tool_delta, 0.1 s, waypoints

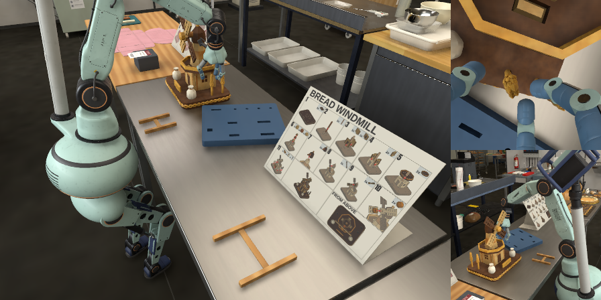R -46 563 1253, -5 95 31, 97 -3 25, 36, tips 0 -51 147, 12 7 147, -12 7 146. Base. Camera 690, 0 61 79, 100 0 0

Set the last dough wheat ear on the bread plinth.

R529523461510510502501t500499500i500500500m500500500 B500501500
